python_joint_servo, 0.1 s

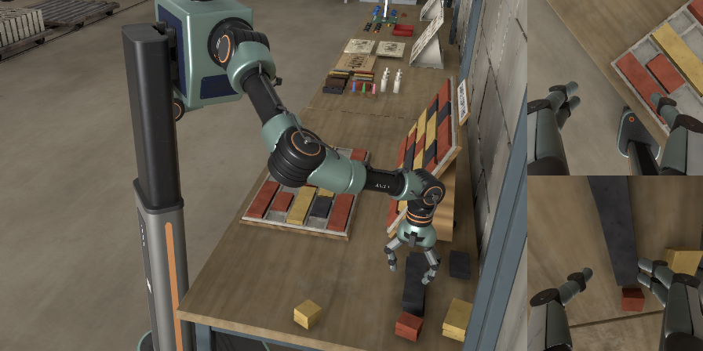R joints -14 64 83 66 -73 45, 360 -590 945, 0 1 -100, 62 -79 0, 64, tips 0 -41 145, 12 40 146, -12 40 146. L joints -17 9 132 -1 -92 102, 401 289 1010, 39 14 -91, 16 -98 -8, 102, tips 0 60 146, 12 -59 147, -12 -59 147. Torso joints 879. Base. Camera -406 -1417 1791, 36 80 -48, 91 -41 0
right.servo_j([-0.248, 1.122, 1.443, 1.160, -1.266, 0.785])
right.gripper.move(0.064)
right.move_thumb(0.000, -0.041, 0.145)
right.move_index(0.012, 0.040, 0.146)
right.move_middle(-0.012, 0.040, 0.146)
left.servo_j([-0.289, 0.156, 2.304, -0.019, -1.612, 1.782])
left.gripper.move(0.102)
left.move_thumb(0.000, 0.060, 0.146)
left.move_index(0.012, -0.059, 0.147)
left.move_middle(-0.012, -0.059, 0.147)
torso.move(0.879)
base.move(0.000, 0.000, 0.000)

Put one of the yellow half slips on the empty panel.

right.servo_j([-0.271, 1.141, 1.463, 1.174, -1.250, 0.803])
left.servo_j([-0.298, 0.177, 2.310, -0.001, -1.606, 1.798])
left.move_thumb(0.000, 0.059, 0.145)
base.move(0.030, -0.027, -0.038)
